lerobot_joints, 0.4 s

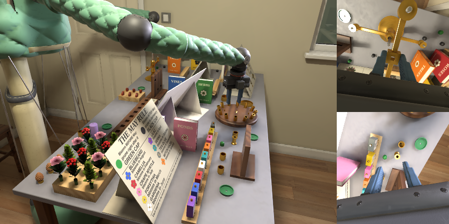R joints 62 63 -78 73 -98 73 110, 811 -662 222, 0 1 -100, 98 -18 0, 44. L joints 59 51 -71 97 70 -85 4, 787 314 260, 0 -1 -100, 64 77 0, 28. Torso joints 936. Base. Camera 80 -1552 750, 36 81 -47, 92 -40 0
{"right_j1.pos": 62.4, "right_j2.pos": 62.7, "right_j3.pos": -78.3, "right_j4.pos": 72.6, "right_j5.pos": -97.7, "right_j6.pos": 73.3, "right_j7.pos": 109.9, "right_grip.pos": 40, "left_j1.pos": 58.6, "left_j2.pos": 50.5, "left_j3.pos": -71.4, "left_j4.pos": 97.1, "left_j5.pos": 69.7, "left_j6.pos": -85.3, "left_j7.pos": 4.1, "left_grip.pos": 25, "t1.pos": 935.6, "forward.pos": 0.0, "left.pos": 0.0, "turn_left.pos": 0.0}

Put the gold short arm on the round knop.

{"right_j1.pos": 58.2, "right_j2.pos": 57.6, "right_j3.pos": -79.3, "right_j4.pos": 60.6, "right_j5.pos": -96.8, "right_j6.pos": 66.8, "right_j7.pos": 125.6, "right_grip.pos": 40, "left_j1.pos": 58.6, "left_j2.pos": 50.6, "left_j3.pos": -71.4, "left_j4.pos": 97.2, "left_j5.pos": 69.8, "left_j6.pos": -85.3, "left_j7.pos": 4.1, "left_grip.pos": 17, "t1.pos": 936.3, "forward.pos": 0.0, "left.pos": 0.0, "turn_left.pos": 0.0}
